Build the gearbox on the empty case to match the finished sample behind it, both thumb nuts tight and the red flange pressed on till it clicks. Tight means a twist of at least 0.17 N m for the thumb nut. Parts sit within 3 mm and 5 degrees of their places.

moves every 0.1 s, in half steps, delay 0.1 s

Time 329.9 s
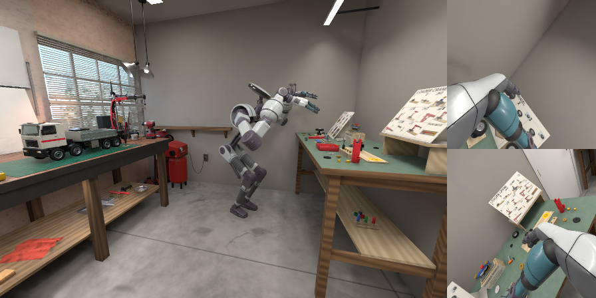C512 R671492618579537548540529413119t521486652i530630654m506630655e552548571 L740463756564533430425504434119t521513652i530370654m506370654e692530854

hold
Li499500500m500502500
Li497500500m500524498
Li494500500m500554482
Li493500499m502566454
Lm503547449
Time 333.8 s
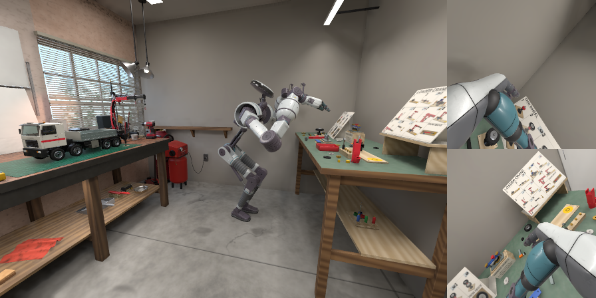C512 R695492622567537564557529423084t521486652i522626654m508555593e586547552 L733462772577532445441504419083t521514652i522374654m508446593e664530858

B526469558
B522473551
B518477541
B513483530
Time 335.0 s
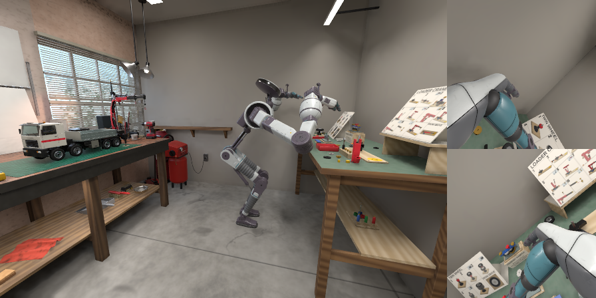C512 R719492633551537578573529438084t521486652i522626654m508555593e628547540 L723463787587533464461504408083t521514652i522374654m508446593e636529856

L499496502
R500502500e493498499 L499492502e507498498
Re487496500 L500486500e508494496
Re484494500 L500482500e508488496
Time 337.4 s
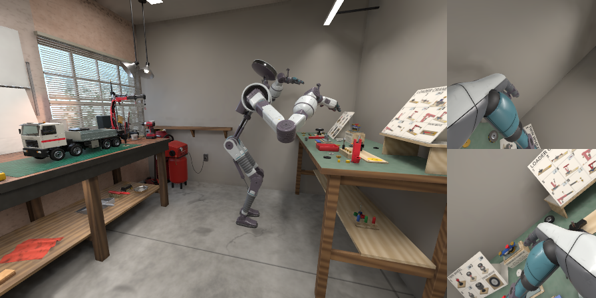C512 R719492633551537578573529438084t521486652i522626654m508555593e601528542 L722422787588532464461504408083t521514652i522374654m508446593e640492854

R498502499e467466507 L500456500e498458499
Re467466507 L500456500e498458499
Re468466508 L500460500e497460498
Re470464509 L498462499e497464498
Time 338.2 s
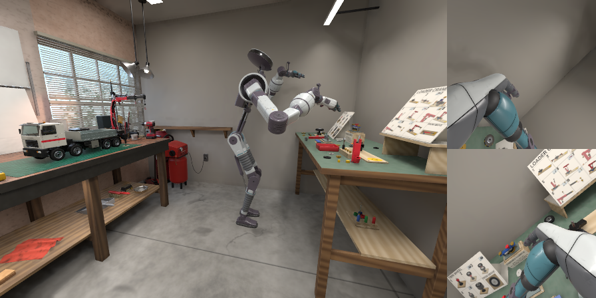C512 R719492633551537578573529438084t521486652i522626654m508555593e587512545 L722405787588531464461504408083t521514652i522374654m508446593e639475853

Re487480507 L503482500502500501500e500482497
R500496500e491482505 L501480498e501484496
R500496500e493484505 L501486498e504488495
Re495488503 L501490498e505496494
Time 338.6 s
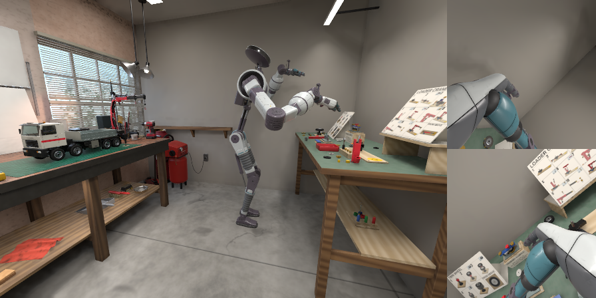C512 R719492633551537578573529438084t521486652i522626654m508555593e584509546 L722401787588532464461504408083t521514652i522374654m508446593e639473852

Le509502492
L503498500500500500500
hold
L500498500
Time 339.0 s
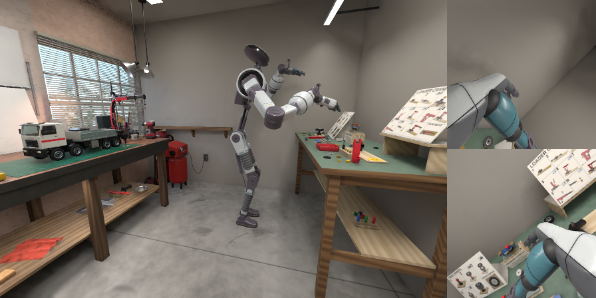C512 R719492633551537578573529438084t521486652i522626654m508555593e583508547 L723400787587532464461504408083t521514652i522374654m508446593e640473851

hold
L497498500
Rt500501500i499498500 L500500500502500501500t500499500i499502500
R500500497493498499500t500504501i499495500 L512516492507504501500t500496501i500505500
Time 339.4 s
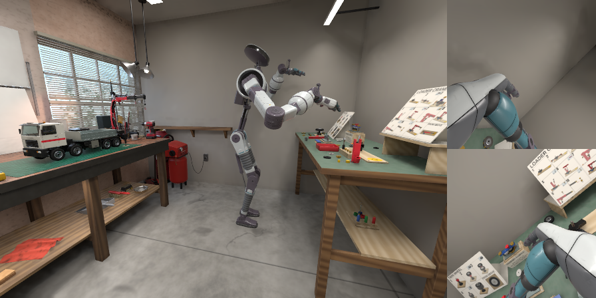C512 R719492633551537578573529438084t521486652i522626654m508555593e583508546 L723400787587532464461504408083t521514652i522374654m508446593e640473851

R498504493486494499500t500507501i500493500 L526534480514510501500t500493501i500507500
R497508490481492498500t500510501i500494499 L534550473519514502500t500490501i500506499
R497508490480492497500t500511500i500494498 L535552472520514501500t500489500i500506498
R497508490478492495500t500511500i500494499 L534556471520514501500t500489500i500506499
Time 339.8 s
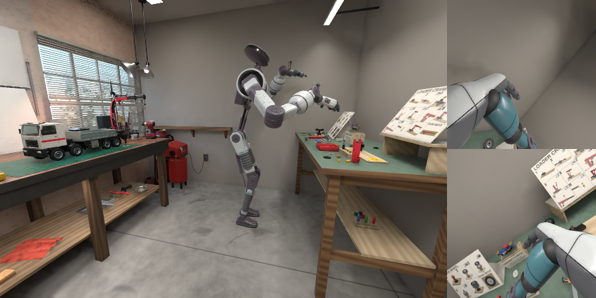C512 R718494632549544575576522438068t522496653i521614655m508555593e583505544 L728408783584538462454513412068t522504653i522386655m508446593e639479849

R496508489478492495500t500510500i500492500 L532558469522516502500t500490500i500508500
R496510489477492497500t500510500i500491496 L531560468522516502500t500490500i500509496
R496510489477492497500t500509497i501490490 L531562468523516500500t500491497i501510490e478530495
R496510489476490498500t501510490i502490485 L531564468524516502500t501490490i502510485
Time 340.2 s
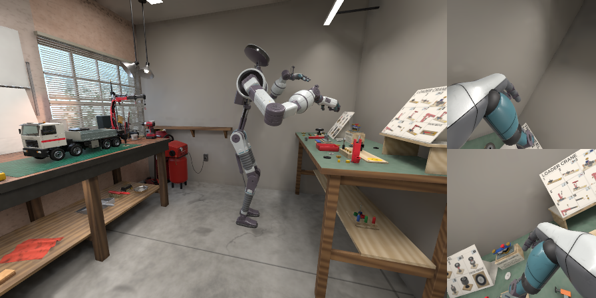C512 R718496630546553571579512440052t522507653i521604654m508555593e582502543 L734419777580544460446524419052t522493653i522396654m508446593e637485848

R496510489474490497500t502511484i503491485 L531566468526518503500t502489484i502509485
R496514489474490497500t501508486i502491491 L529570467526520503500t502492486i502509491
R496512489474490494500t501507489i502491496 L527572466526520503500t501493489i502509496
R494512488473490496500t500507495i501490499 L525572466526520503500t500493495i501510499e478510505
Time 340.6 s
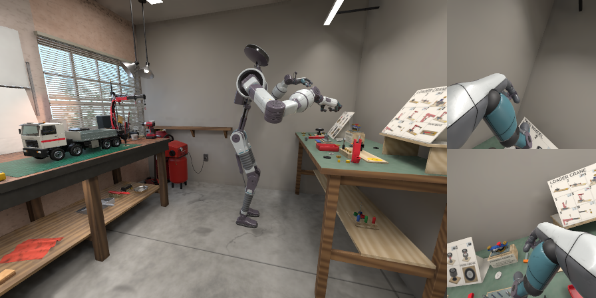C512 R717499627543565562583498445030t524522637i525589635m508555593e582497540 L741435770573554459435538434029t524478637i525411636m508446593e632490848

R494512488473490496500t500509498i501490500 L525572466527520501500t500491498i501510500e480500509
R493512489473490496500t500509499i500495500 L522574466527520501500t500491499i500505500e480498509
R493514489473490496500i501496500 L519576467529520502500i500504500e485494509
R494510488473490496500t500507500i500498500 L516574467529520502500t500493500i500502500e487486510
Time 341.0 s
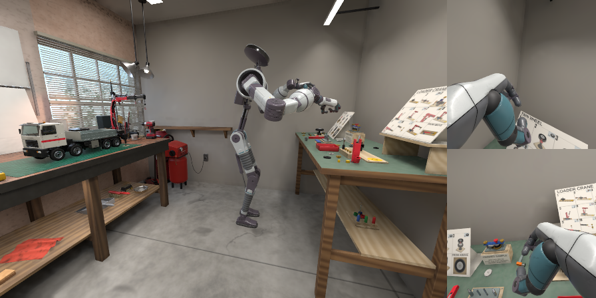C512 R715502624541574553587487452016t524531633i526579635m508555593e581495539 L745449763567563461427547450015t524469633i526420635m508446593e629490850

R494518488471490498500t500497500 L515576468527520504500t500503500e491482511
R496514489470490496500t501503498i501492497m500500498 L511574468527520504500t501497498i502508497m500500497e494478511
R495518491471490498500t501500500i500499500m500500501 L511576468529520502500t500501500i500501500m500499500e498472512
R495514491473490496500t500503501m500500501 L508574468529520502500t500497501m500500501e501470511
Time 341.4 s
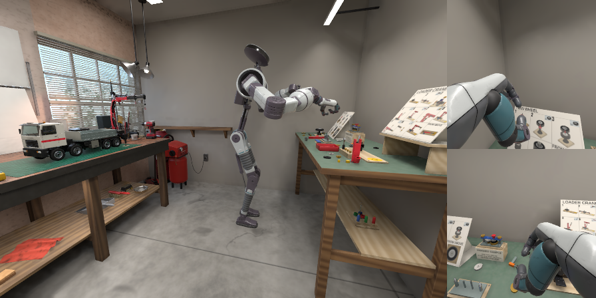C512 R714506621540583539589475462011t524534633i527576635m508555592e581492537 L748465757561572466421553471010t524466633i527424635m508446592e627486852

R493516489473488496500t500501501 L507576469527520504500t500497501e505472509
R493514489473488496500t500506497i501494497m500500498 L502572471526520503500t500494498i501505498m500500499e508472506
R494516488473490496500t500503500i500501500m500499500 L500572472526520503500t500499500i500499500m500499500
R495514491474492497500 L497570472526520503500t499500500m500500501
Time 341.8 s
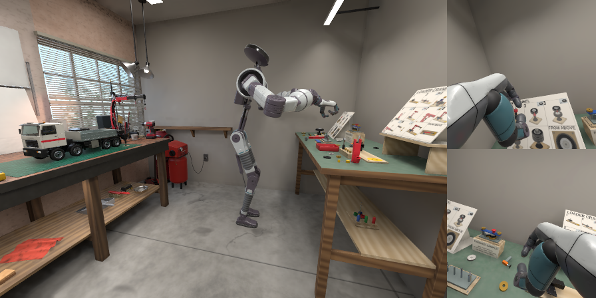C512 R713509619540588525591466475006t524538633i527575634m508555592e580490536 L749481751555579474417556493006t525461633i527425635m508446593e629481853

R495514491474492497500m500500501 L496568473526518503500m500500501
R495514491475490496500 L494568475525518504500
R495514491477490497500 L492564475523518503500
R493512492477490497500e497488495 L490562477523518503500
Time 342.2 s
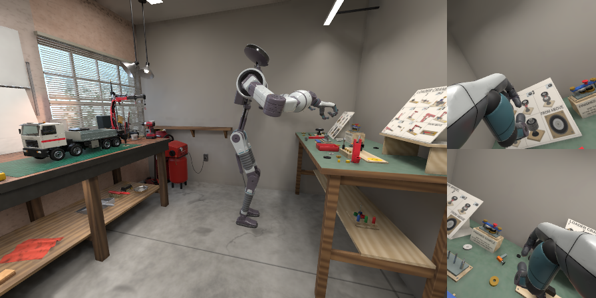C512 R712512616542590511591460488005t524540633i526577635m508554593e579489536 L748495746551584482416553514006t524461633i526423635m508445593e631480853

R493514492477492497500e498490496 L486562479523516503500
R495512491478492495500 L487558482522516502500
R495514493480492497500 L485554480520514503500
R495512493481492498500 L484552482519514502500
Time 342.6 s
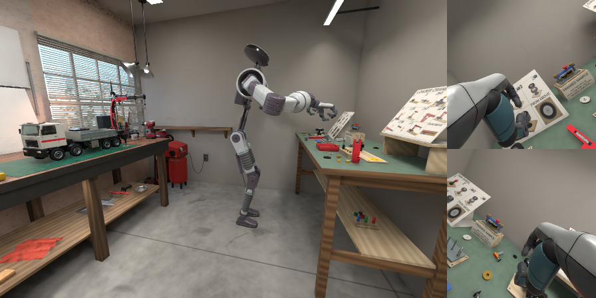C512 R711515614544590499590456500006t524540634i526577635m508554593e578487535 L746508742548587491418548532007t524461633i526423635m508445593e633482851

R495512493483494499500 L484548485519512502500t501500500
R497506495488496498500 L489532491512508502500
R498502499
hold
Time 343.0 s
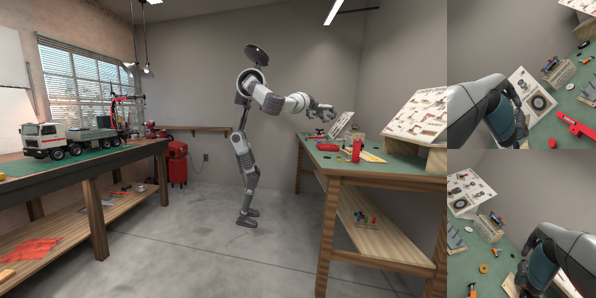C512 R710517612545589490589455509006t524540634i526577635m508554593e578487535 L743517739546589498421542544007t524461633i526423635m508445593e635485850

hold
R487500474502506504500 L502500530499496504500
R471500446503510505500 L507500562498490506500e483434530
R457496422503514505500 L510498590497484507500e476396543
